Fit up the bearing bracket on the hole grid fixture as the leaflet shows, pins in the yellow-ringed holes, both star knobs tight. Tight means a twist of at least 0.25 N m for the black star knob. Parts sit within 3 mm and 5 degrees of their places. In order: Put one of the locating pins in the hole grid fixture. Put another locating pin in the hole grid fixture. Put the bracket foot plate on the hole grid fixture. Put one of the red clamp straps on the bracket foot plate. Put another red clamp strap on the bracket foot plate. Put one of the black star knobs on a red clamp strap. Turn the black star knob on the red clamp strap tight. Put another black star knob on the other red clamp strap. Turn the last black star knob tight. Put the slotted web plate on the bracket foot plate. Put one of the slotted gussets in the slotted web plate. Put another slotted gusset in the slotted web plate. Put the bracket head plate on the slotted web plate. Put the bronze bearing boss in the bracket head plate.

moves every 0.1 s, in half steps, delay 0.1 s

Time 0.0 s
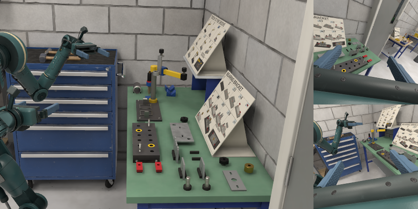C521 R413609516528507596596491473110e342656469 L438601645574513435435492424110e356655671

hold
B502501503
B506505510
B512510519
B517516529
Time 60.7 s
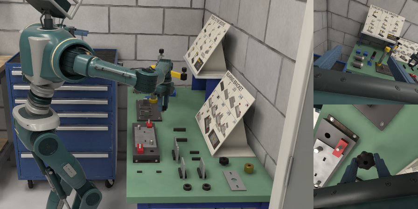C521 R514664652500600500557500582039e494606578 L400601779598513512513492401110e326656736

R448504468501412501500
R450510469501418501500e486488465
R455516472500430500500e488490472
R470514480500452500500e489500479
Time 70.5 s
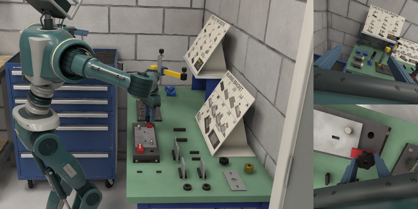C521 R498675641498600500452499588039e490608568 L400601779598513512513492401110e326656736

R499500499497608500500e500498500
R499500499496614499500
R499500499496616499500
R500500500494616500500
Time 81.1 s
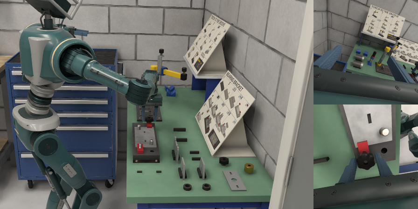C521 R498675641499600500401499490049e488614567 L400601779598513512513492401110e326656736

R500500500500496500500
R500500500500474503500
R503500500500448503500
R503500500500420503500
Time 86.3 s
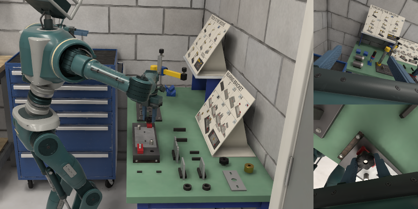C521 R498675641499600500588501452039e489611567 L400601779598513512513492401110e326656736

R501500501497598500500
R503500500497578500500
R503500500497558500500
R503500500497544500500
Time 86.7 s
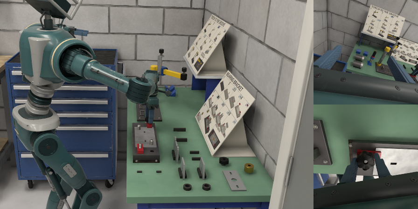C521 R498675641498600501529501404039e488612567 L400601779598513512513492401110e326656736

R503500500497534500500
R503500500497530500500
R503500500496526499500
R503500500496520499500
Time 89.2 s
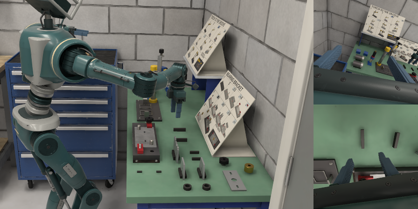C521 R529666641499600499529500404060e493610576 L400601779598513512513492401110e326656736

R530546498500486497500
R511536500501492499500
R503518500
hold
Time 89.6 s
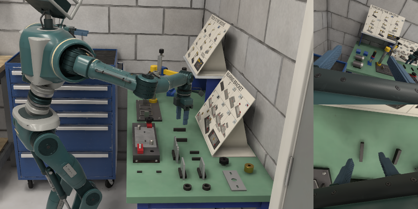C521 R537675641499600500539500408060e494613581 L400601779598513512513492401110e326656736

hold
hold
B499498500
B498494500
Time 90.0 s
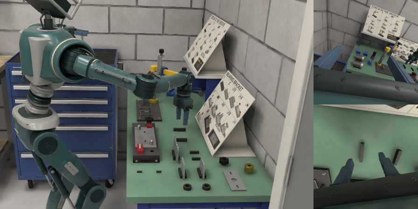C521 R537675641500600500539500408060e494613581 L400601779598513512513492401110e326656736

B497490500
B496486500
B495482500
B494479500
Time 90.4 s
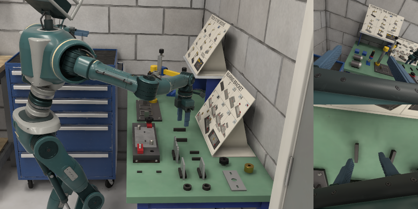C521 R538675638500600500539500408060e495613577 L402601776598513512513492401110e327656733

B493475500
B491472500
B490469500
B490467500
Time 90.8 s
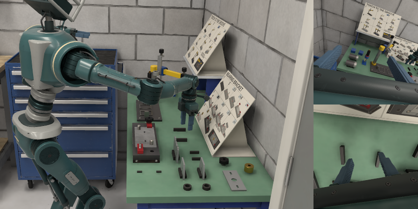C521 R542675626500600500539500408060e499613567 L406601764598513512513492401110e331656722

B490465501
B489464501
B489463500
B489462500
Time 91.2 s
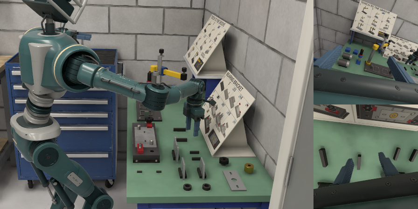C521 R548675611500600500540500408060e504613552 L411601749598513512513492401110e336656708

B488461500
B488461500
B488462500
B489463500
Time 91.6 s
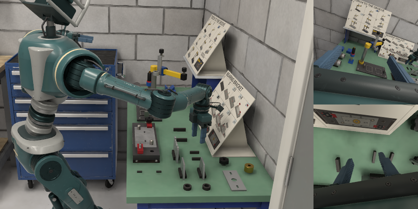C521 R552675597500600500540500408060e509613536 L416601734598513512513492401110e341656691

B490464500
B490466500
B490468500
R500500500 B491471500
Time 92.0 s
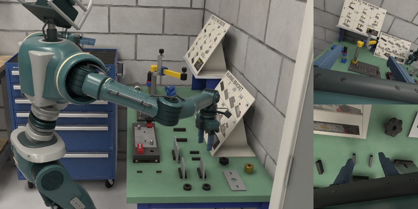C521 R558675581500600500540500408060e515613521 L421601719598513512513492401110e347656676

B492474501
B493478501
B494481500
B496484500
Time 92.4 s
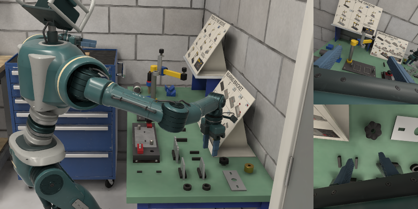C521 R562675569500600500540500408060e519613510 L425601707598513512513492401110e350656665

B497488500
B498493500
B499497500
hold
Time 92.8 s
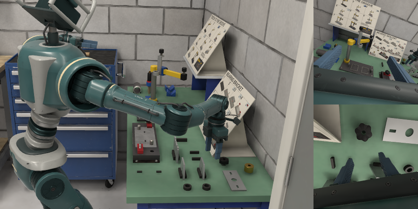C521 R564675565500600500540500408060e521613504 L427601702598513512513492401110e352656659

hold
hold
hold
R516492504
R533488509
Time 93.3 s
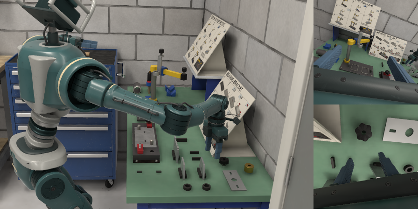C521 R564675565500600500540500408060e521613504 L427601703598513512513492401110e352656659

R553496514
R561512517
R546528513
R524534506
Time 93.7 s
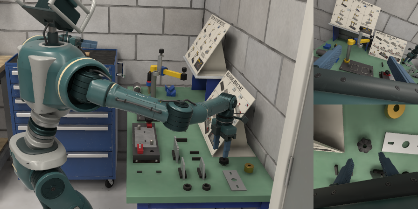C521 R572674567499600500540500408060e523613513 L426601703598513512513492401110e352656659

R508524500
R503510500501498499500
hold
hold
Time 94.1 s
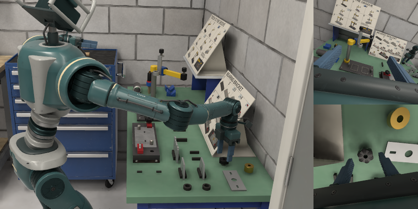C521 R577679568500600500540500408060e523615517 L427601702598513512513492401110e352656659

R500512500499502499500
R500526500
R499532501500502500500
R500528500
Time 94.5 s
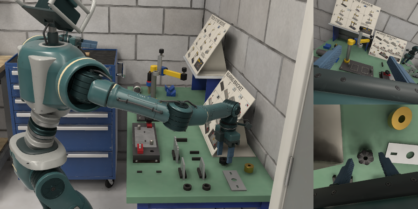C521 R577682569500600500540500408060e523616518 L427601703598513512513492401110e352656659

R500516500
R500506500
hold
hold
R500500500500500500460
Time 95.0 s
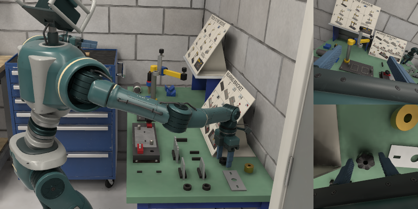C521 R577686569500600500539500408060e522618519 L427601703598513512513492401110e352656659

R500500500500500500460
R500500500500500500460
R500500500500500500460
R500500500500500500460
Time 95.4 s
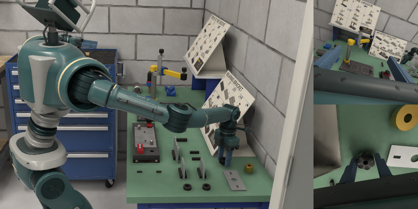C521 R577686569500600500539500408040e522618519 L427601703598513512513492401110e352656659

hold
R500488500
R499464501500498500500
R490438496500480500500
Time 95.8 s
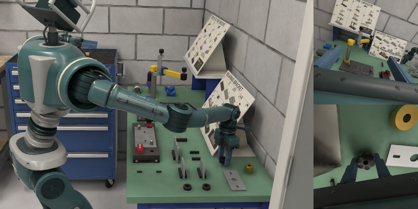C521 R577684569500600500539500408039e522617518 L427601703598513512513492401110e352656659

R473418488500450500500
R448420479500428500500
R428440471500418500500
R418464467500414503500
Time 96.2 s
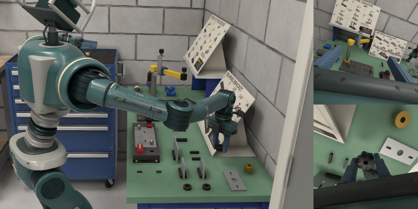C521 R569669566502600500571499430039e522611509 L427601703598513512513492401110e352656659

R416478467500412503500
R417488469500412503500
R420494469499414501500
R421498470499414501500
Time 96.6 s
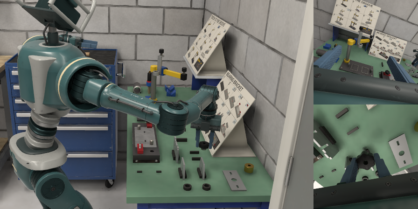C521 R551664558501600500599499487039e518607493 L427601703598513512513492401110e352656659

R421500473500412503500
R423502474500412503500
R423502477499412501500
R422502484499414501500
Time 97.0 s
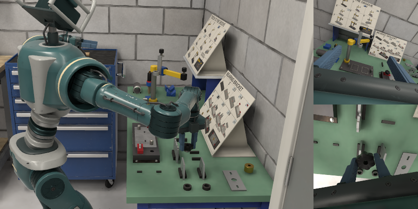C521 R537664553501600500591499542039e512605482 L427601703598513512513492401110e352656659

R420500491499414501500
R419500498500414503500
R420500507500414503500
R423500521499414501500e512502514
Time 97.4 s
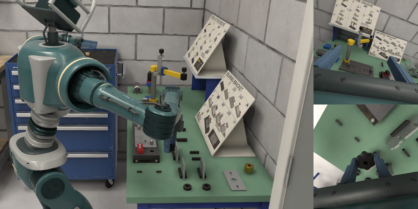C521 R518664551501600500540499592039e508604477 L427601702598513512513492401110e352656659

R426500538500414500500e525508535
R432500554500414500500
R438502568499414501500
R444504577499416501500
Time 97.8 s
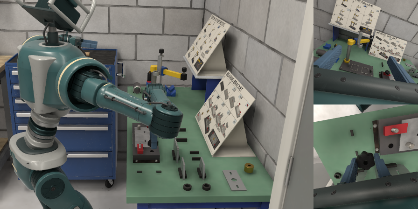C521 R502664560501600500477500597039e513606484 L427601702598513512513492401110e352656659

R449506581501422501500
R457510572501434501500
R466516553500452500500
R478516532500470500500
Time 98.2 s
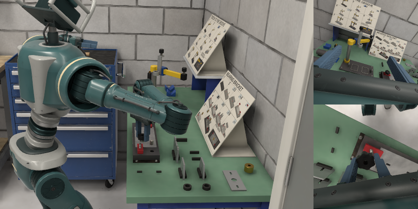C521 R492666576500600500430501572039e521613505 L427601703598513512513492401110e352656659

R490510513
hold
hold
hold
R501500499501500501500
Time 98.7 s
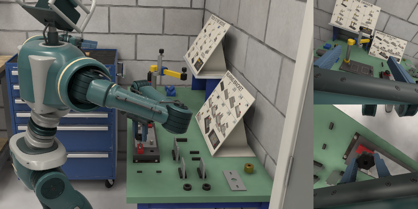C521 R490668578501600500424501565039e522615511 L427601702598513512513492401110e352656659

R506502497
R505506494501500501500
R504510496
R501510499
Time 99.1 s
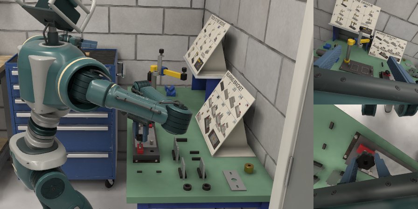C521 R491669578500600501424499565039e521615509 L427601703598513512513492401110e352656659

R500510500
R500512500
R500512500
R500512500
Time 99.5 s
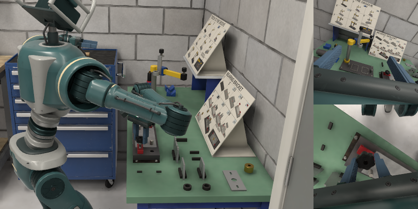C521 R491671578500600501424499565039e521616508 L426601703598513512513492401110e352656659

R500512500
R500512500
R500512500
R500510500
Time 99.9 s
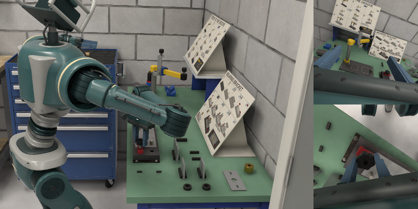C521 R491674578500600501424499565039e521617508 L427601703598513512513492401110e352656659

hold
R500500500
hold
hold
hold
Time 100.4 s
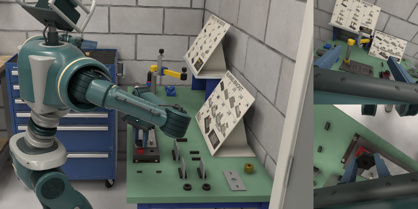C521 R491675578500600501424499565039e521617508 L427601703598513512513492401110e352656659

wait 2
R503500500500530500500
R503500500500562500500
R503500500500590500500
R503500500499608501500
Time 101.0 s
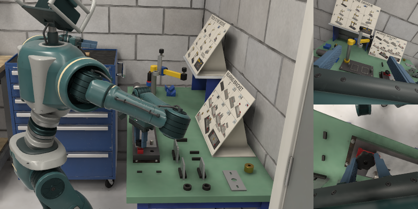C521 R491675578500600501447499585039e520618508 L426601703598513512513492401110e352656659

R501500501499618501500
R501500501499620501500
R501500501499620501500
R501500501499620501500
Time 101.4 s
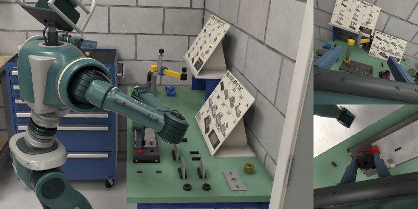C521 R491675577500600501529499596039e519622507 L427601702598513512513492401110e352656659

R501500501499620501500
R503500500499620501500
R503500500500620503500e493512496
R504500501500620503500
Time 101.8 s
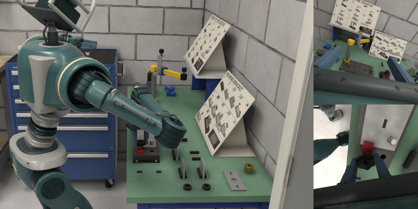C521 R491675577501600501592499539039e517626507 L426601702598513512513492401110e352656659

R504500501499620504500
R504500501499622504500
R504500501500622503500
R504500501500620503500
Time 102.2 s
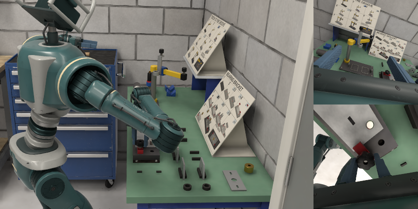C521 R491675577500600501589500454039e515630507 L426601703598513512513492401110e352656659

R504500501500620503500
R504500501500622503500
R503500500500622503500e494508497
R504500498500620500500e501498496
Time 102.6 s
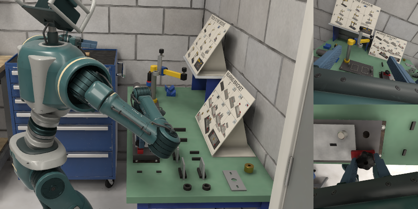C521 R491675578500600501521501402039e513635507 L426601703598513512513492401110e352656659

R504500498500620500500
R504500498499618501500
R504500498499600501500
R504500498499578501500
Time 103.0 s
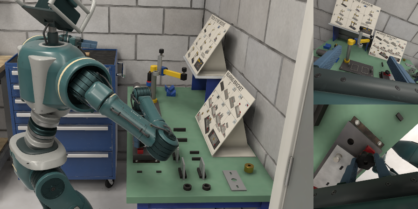C521 R491675578500600501440501420039e511637507 L426601703598513512513492401110e352656659

R504500498499546501500
hold
hold
hold
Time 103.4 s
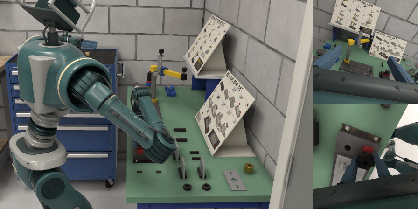C521 R491675578500600501421501439039e510639507 L426601703598513512513492401110e352656659

R500500500500500500500
hold
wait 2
R500500500500500500513
hold
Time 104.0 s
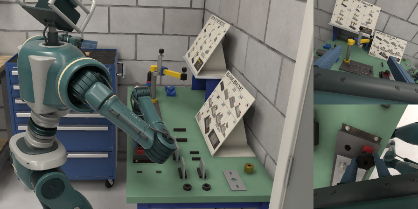C521 R491675578500600501421501439040e510639507 L427601703598513512513492401110e352656659

hold
R500500500
R500500500500490500500
R501500499499464501500
